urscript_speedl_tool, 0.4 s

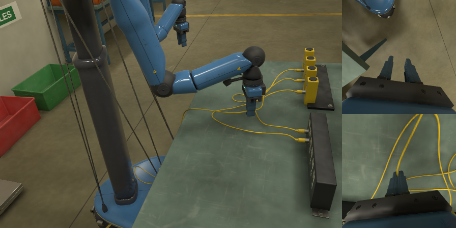R 232 666 966, -1 100 0, -2 -1 100, 3. L -2 645 1682, 0 100 1, -45 -1 89, 32. Base. Camera 1530, -6 55 83, 99 10 0

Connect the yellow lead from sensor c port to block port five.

speedl(in_tool([-0.014, -0.029, 0.065, 0.00, -0.01, 0.00]), a=5) # right
rq_move(254) # right
speedl(in_tool([0.000, 0.000, 0.000, 0.00, 0.00, 0.00]), a=5) # left
rq_move(167) # left
set_base([0.000, 0.000, 0.000])
